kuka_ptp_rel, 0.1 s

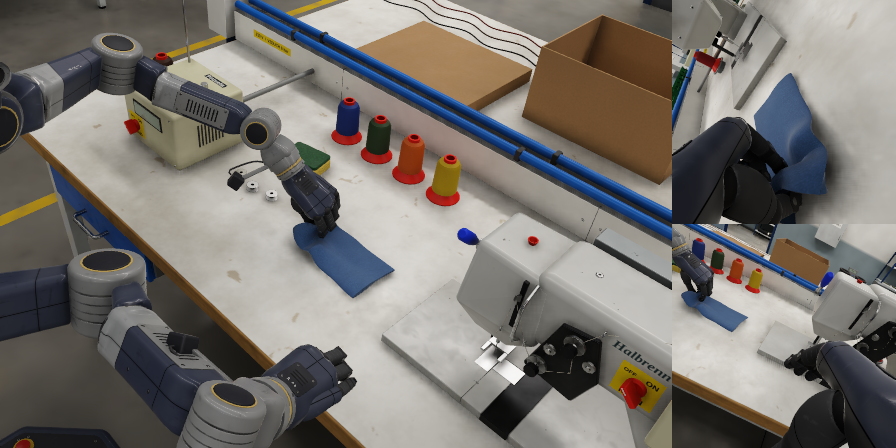R joints -21 81 71 72 -22 -114 -71, 590 -161 1040, -4 32 -95, 69 69 21, 96, tips 15 -12 123, 21 106 124, 4 106 125, -13 107 122, -28 104 102. L joints 60 81 -101 71 101 -35 -48, 614 329 870, 24 15 -96, -69 72 -6, 2, tips 15 -32 124, 16 -54 124, 6 -43 72, -10 -40 64, -21 -39 58. Torso joints 561. Camera 607 -636 1745, 3 75 -66, 100 1 6

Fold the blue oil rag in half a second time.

L: PTP_REL {A1 -0.21, A2 0.43, A3 0.29, A4 0.01, A5 0.06, A6 -0.36, A7 0.37}
L: GRIP(0.0)
L: SET_middle({middle_x 0.0, middle_y -0.1, middle_z -1.7})
L: SET_ring({ring_x 0.0, ring_y 0.0, ring_z -2.2})
L: SET_little({little_x 0.0, little_y -1.0, little_z -1.8})
